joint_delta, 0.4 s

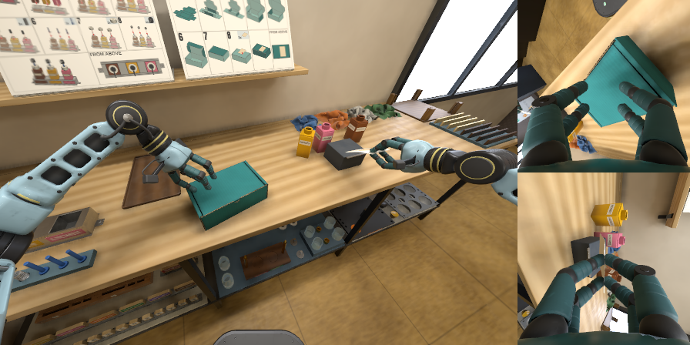R joints 100 92 -100 109 97 -26 -9, 575 -379 172, 83 32 -45, 42 16 89, 0, tips 18 -4 131, 19 7 131, -19 6 131, -19 -6 130. L joints 68 53 -52 103 -78 90 121, 473 158 144, 0 -50 -86, 27 83 -48, 41, tips 19 28 131, 19 -29 131, -19 -29 131, -19 29 131. Torso joints 570. Base. Head 0 43. Camera 136 -1 495, 73 0 -68, 0 -100 0

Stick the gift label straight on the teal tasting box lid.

R486424528644189445877500t500511495i500483491m500484491r500513493 L556452469445442568397486t500492500i500508500m500508500r500491500 B500500500
